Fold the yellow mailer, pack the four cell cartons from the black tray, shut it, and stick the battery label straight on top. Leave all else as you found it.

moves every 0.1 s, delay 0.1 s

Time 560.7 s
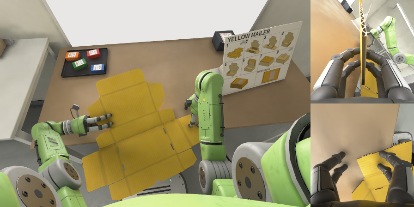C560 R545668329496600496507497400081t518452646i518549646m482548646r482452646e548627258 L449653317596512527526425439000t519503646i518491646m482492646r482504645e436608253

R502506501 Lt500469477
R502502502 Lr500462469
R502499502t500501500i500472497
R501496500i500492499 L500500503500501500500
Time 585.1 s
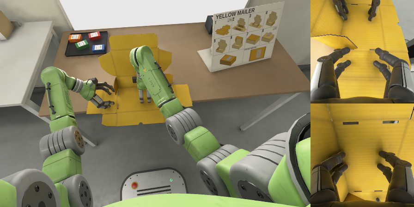C560 R487667360499600500508500400079t518452646i518548647m482547646r482453647e524615293 L442664352570571506509500400059t519538647i518463647m482462646r482538646e431614278

R501508499r500499500 L503499499t500508500i500490499m500491500r500508500
R501511498 L505499498t500502500i500495499m500497500r500502500
Rr500497500 L506500498t500505500i500491500m500494500r500506500
Ri500499501 L506500499t500502500m500498500r500502500
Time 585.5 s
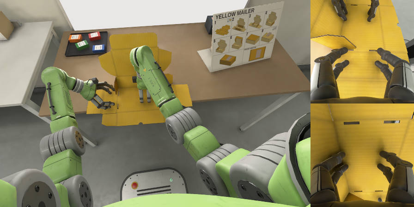C560 R486667361499600500508500400081t518452646i518550646m482548646r482454646e523615295 L443664352570571506509500400071t519543647i518456646m482457647r482543647e431615278

Rr500496500 L506500499
Ri500498502m500500501 L506500498t500497500i500501500m500503500r500497500
Rr500496501 L506500498t500495500i500506500m500505500r500495500
Ri500497502r500495501 L507499499t500495500i500511500m500505500r500495500
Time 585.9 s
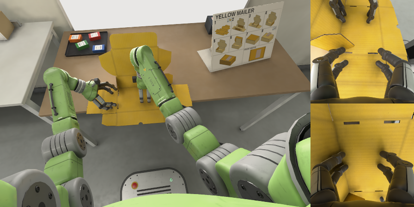C560 R486667362499600500508500400081t518452646i518550646m482548646r482454646e523615295 L445664351570571506509500400077t519544647i518451646m482456647r482544647e432615277

L514499501t500495500i500505500m500505500r500495500
L521499502t500502500i500501500m500498500r500502500
Ri500496501r500494501 L524500504i500498500
L523500505t500503500m500497500r500503500
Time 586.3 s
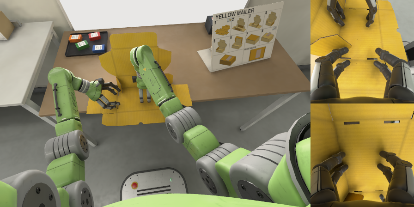C560 R486667362499600499508500400081t518452646i518549646m482548647r482454646e523615295 L450663351570571506509500400064t519539647i518459646m482461647r482539647e435616276

Rr500493501 L522500506t500506500i500493500m500494500r500507500
Ri500495501 L521500506t500503500i500495500m500497500r500503500
L518501505t500507500i500490500m500493500r500507500
Rr500493501 L516501505t500502500i500493500m500497500r500502500
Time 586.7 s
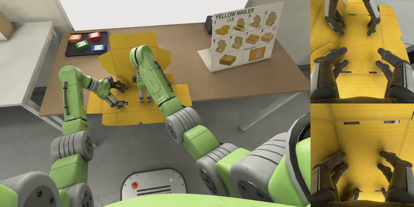C560 R486667362499600500508500400081t518452646i518549646m482547647r482454646e523615295 L461664354570571506509500400075t519545647i518454646m482455647r482545647e438617276

L511501505t500507500i500488500m500493500r500507500
Ri500494501r500492500 L507500505t500511500i500484499m500489500r500511500
Lt500516500i500483499m500483500r500516500
L501499501t500513500i500491500m500481499r500514500
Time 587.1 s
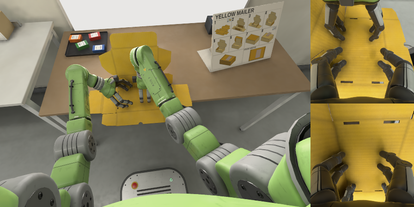C560 R486667362499600500508500400081t518452646i518549646m482547647r482454647e523615295 L465664355570571506509500400095t519553647i518442647m482448647r482553647e439617277

Rr500491500 Li500498500m500484498
Ri500494502m500501500 Lm500487498
R502511498i500494502r500492501 Lm500488497
R502511498 Lm500488496
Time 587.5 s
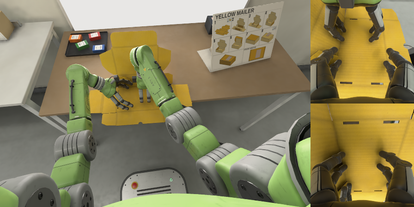C560 R486667362499600500508500400080t518452646i518548646m482546647r482451646e523615295 L465664355570571506509500400117t519566647i518433646m482436648r482566647e440617277

Rm500502500r500495501
Rm500501500 Lt500499500i500501501m500488496
Rr500496500 L501500503t500495500i500506501m500499499r500496500
L503500505t500494500i500506500m500502499r500495500
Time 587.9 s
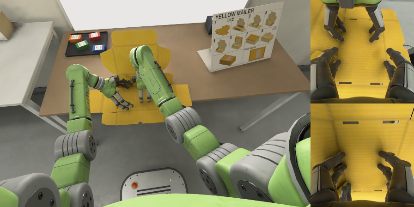C560 R486667362499600500508500400079t518452646i518547647m482548647r482450647e523615295 L465664355570571506509500400116t519566647i518434646m482435648r482566647e440617277

Rr500497500 L505500507500501500500t500490500i500510500m500508499r500491500
L505500506t500492500i500504500m500509499r500491500
L505501505t500493500i500504500m500509499r500489500
Ri500495501r500498500 L504502504t500495500i500505500m500504500r500496500
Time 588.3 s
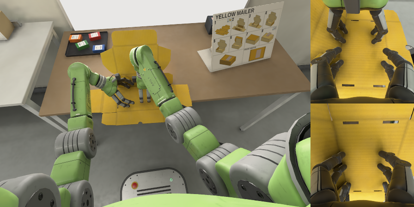C560 R486667362499600500508500400079t518452646i518548647m482548647r482451647e523615295 L467664357570571506508500400096t519555647i518443647m482445647r482556647e440616279

Ri500495501 L504501503t500495500i500510500m500505500r500496500
L504502503t500494500i500510500m500505500r500496500
Rr500498501 L503504502t500495500i500504500
Rm500499500r500499501 L501507501t500500499i500503500m500503500r500496500
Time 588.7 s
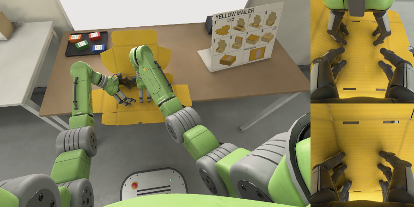C560 R486667362499600499508500400079t518452646i518548647m482548647r482451646e523615295 L468664359570571506508500400081t519549647i518452647m482452647r482551647e440616280

R503505497 L500510500t500500499r500496500
R505497497501500499500 L500514499t500499500r500495500
R517491499r500502500 L500515498t500496501i500508500m500508500r500490501
R534487500t500499500i500502500m500501500 L500515496t500486499i500522497m500521498r500474499
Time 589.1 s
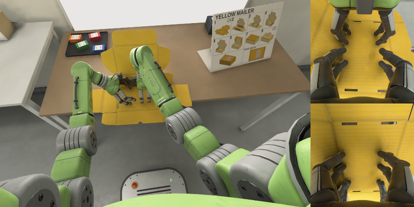C560 R487667361500600500508500400076t518452646i518544647m482547647r482449647e523615295 L468664360570571507509501400077t519547646i518454647m482456646r482553646e440616281

R547489502t500497500i500507499m500504500r500499499 Lt500477497i500534493m500533494r500459495
R553493504t500499500i500505499m500501500r500501500 Lt500504500i500492500m500498501r500491501
R554496506t500494500i500509499m500506500r500496500 L501515496500501500500m500489501r500493501
R553498506t500498500i500502500m500500499r500501500 Lm500476503
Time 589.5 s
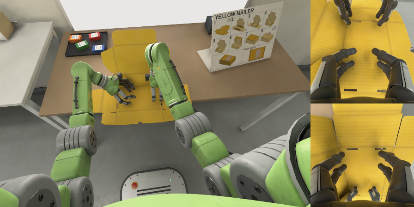C560 R504662362499600501508501400081t518451646i518548647m482550647r482450647e531616291 L468665360570571506509499400038t519532645i518477644m482474644r482547645e440616282

R551499511t500495500i500506500m500505500r500495500 Lm500473502r500495502
R549498517t500494500 Lm500472502
R543498522t500496500i500505500m500505500r500495500 Lm500470501r500494502
R534500524t500495500m500503500r500497500 Lm500472500r500494502
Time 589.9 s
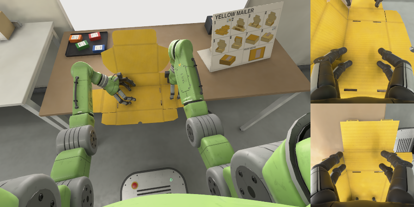C560 R529661367499600501508501400095t518444647i518554647m482554647r482446647e541614294 L468665360570571506508500400075t519546647i518455646m482463646r482547646e440616282

R518501524t500498500i500504500m500504500r500496500 Lm500474499
R500501522t500493500i500509500m500509500r500491500 Lm500477498r500493502
R484501516t500490500i500513500m500514500r500486500 Lm500482498
R473502507t500486500i500514500m500515500r500485500
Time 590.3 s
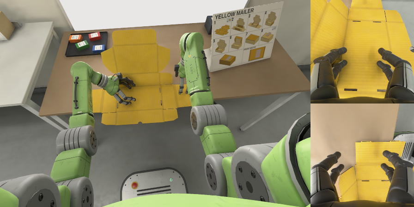C560 R535661375500600500508500400104t518440647i518560647m482559647r482441647e542612300 L468664360570571506508500400075t519546647i518455646m482452646r482547646e440616281

R476503502 Lm500483499r500492502
R488502501
Ri500501500 Lm500484499
hold
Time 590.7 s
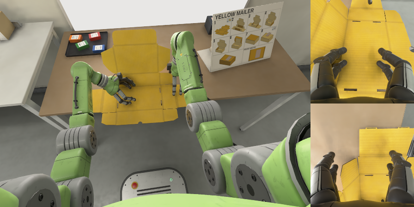C560 R527661377500600501508501400126t518426647i518574647m482574647r482425647e539612302 L468664360570571506508500400075t519546647i518455646m482452647r482547647e440616282

Lm500485499r500492501
Lm500486499
R499502502 Lr500491501
R498502503
R498502503 Lm500487499
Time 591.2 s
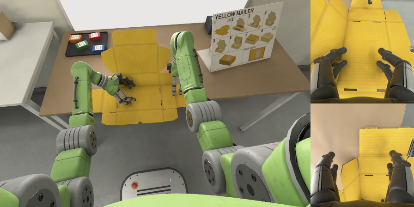C560 R527661377500600501508501400126t518426647i518574647m482574647r482425647e539612302 L468664360570571506508500400075t519546647i518455646m482452647r482547647e440616282

Lm500488500
Lr500490501
R500501502 Lm500489500
Rt500502500i500498500m500498500r500502500
R499502497t500505502i500494502m500493502r500507502
R498504491499501500500t500501500i500499500m500499500r500501500 Lm500490500r500489501
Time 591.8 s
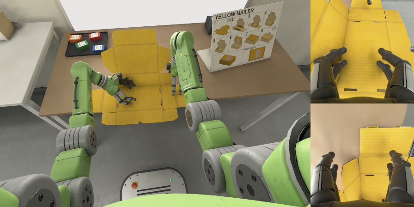C560 R526662377500600501508501400126t518426647i518573647m482574647r482426647e539612302 L468664360570571506508500400075t519546647i518455646m482452647r482547647e440616282

R497504487t500503501i500495501m500496501r500504501
R497504485t500513503i500481504m500481504r500519504 Lm500491500
R497505482t500525505i500463505m500463505r500538506 Lr500488501
R497508478t500531503i500453501m500453501r500552503
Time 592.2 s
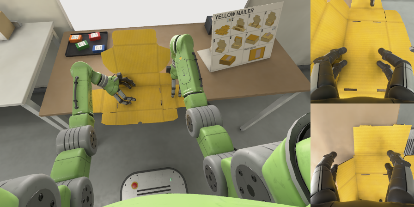C560 R525662371500600501506501400107t518437650i518559650m482560650r482435649e539615296 L468664360570571506508500400075t519546647i518455646m482452647r482547647e440616281

R497508478t500523501i500463499m500463499r500542500 Lm500492500
R496507480t500516499i500475496m500475496r500529496 Lr500487501
R492507484t500506500i500491498m500491498r500512498
R488506487t500518492i500481484m500481484r500520484 Lm500493500
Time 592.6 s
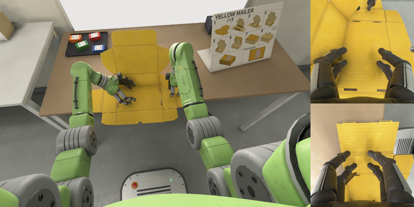C560 R524664363500600501507501400037t518465652i518518651m482518651r482481651e539618289 L468664360570571506508500400075t519546647i518455646m482452647r482547647e440616282

R486504488t500515490i500492489m500492489r500508489 Lm500494500
R484503489t500481496i500538500m500537500r500458498
R481503490r500446502 Lm500495500r500486501
R479501493r500447499
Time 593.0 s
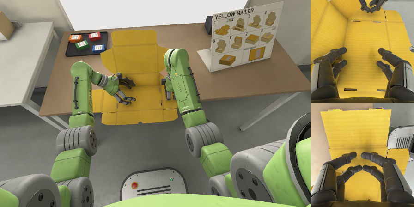C560 R519666357500600500507500400022t518475645i518513642m482514642r482485642e538620285 L468664360570571506508500400075t519546647i518455646m482452647r482547647e440616282

R477501496t500493500i500513500r500467494 Lm500496500
R476501499t500499500m500504500r500483496
R476501503t500498500i500503500m500503500r500492498 Lr500485500
R477500506500500500500t500497500m500503500r500499501 Lm500497500
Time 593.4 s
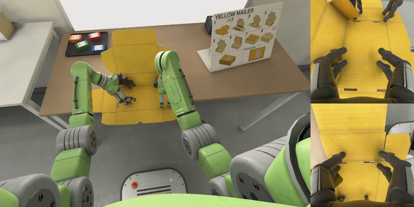C560 R510666354500600500507500400078t518453646i518547647m482547646r482432642e535620284 L468664360570571506508500400075t519546647i518455646m482452647r482547647e440616282

R480500508t500492500i500508500m500508500r500497501
R483502508t500497500i500503500m500504500r500503502 Lm500498500r500484500
R488502507t500493500i500507500m500507500r500499502
R491502505t500497500i500503500m500503500r500503502
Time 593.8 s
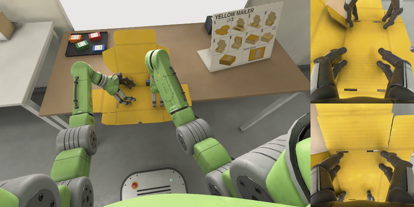C560 R502666356501600500506500400089t518447646i518552647m482552647r482434644e531619288 L468664360570571506508500400075t519546647i518455646m482452646r482547646e440616282

R495502504t500493500i500508500m500507500r500497501 Lm500499501r500483500
R497502504t500490500i500511500m500511500r500491500
Rt500486500i500515500m500515500r500484499 Lm500500501
Rr500484498 Lr500482500
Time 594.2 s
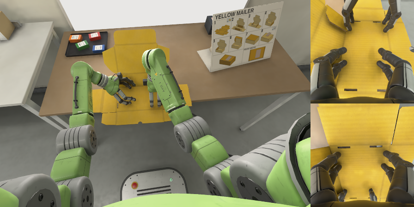C560 R499667357500600500507500400111t518437647i518563647m482563647r482434647e530619289 L468664360570571506508500400075t519546647i518455646m482452646r482547646e440616282

R500499503r500485496 Lm500501501
hold
Lm500503501
Rr500489494 Lr500482500
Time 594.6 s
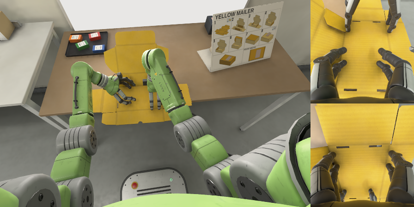C560 R499667357500600499507499400126t518429646i518572647m482571647r482429648e530619289 L468664360570571506509500400075t519546647i518455646m482452646r482547646e440616282

Rr500489494
Lm500504502
Lm500505502
Lr500481501
